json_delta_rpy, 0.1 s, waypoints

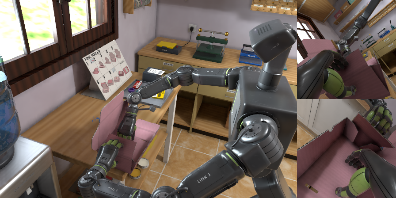R 531 -30 837, -2 1 -100, 0 100 1, 70, tips 15 5 125, 21 90 125, 4 89 125, -12 90 122, -27 91 109. L 526 125 906, 0 -77 -64, 0 64 -77, 56, tips 15 -12 124, 21 -83 125, 4 -82 125, -13 -82 122, -27 -84 110. Base. Camera 219 821 1644, 22 -83 -52, -96 -29 5

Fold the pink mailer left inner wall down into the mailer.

{"right": {"position": {"x": -3.3, "y": -1.8, "z": -8.3}, "rotation": {"roll": -0.5, "pitch": 0.0, "yaw": 0.2}, "grip": 0.69, "thumb": {"thumb_x": -0.3, "thumb_y": 3.9, "thumb_z": -0.1}, "index": {"index_x": 0.1, "index_y": 0.8, "index_z": 0.0}, "middle": {"middle_x": 0.4, "middle_y": -1.0, "middle_z": 0.9}, "ring": {"ring_x": -0.1, "ring_y": 0.2, "ring_z": 0.0}, "little": {"little_x": 0.0, "little_y": 1.6, "little_z": -0.6}}, "left": {"position": {"x": 2.9, "y": 1.5, "z": -3.9}, "rotation": {"roll": 1.1, "pitch": 0.1, "yaw": -1.5}, "thumb": {"thumb_x": 0.2, "thumb_y": -0.5, "thumb_z": 0.2}, "index": {"index_x": 0.7, "index_y": -0.4, "index_z": 0.4}, "middle": {"middle_x": 0.1, "middle_y": 0.2, "middle_z": 0.0}, "ring": {"ring_x": 0.0, "ring_y": 0.3, "ring_z": 0.0}, "little": {"little_x": 0.1, "little_y": 0.0, "little_z": 0.0}}, "base": {"forward": 0.1, "left": 0.2, "turn_left": 0.0}}
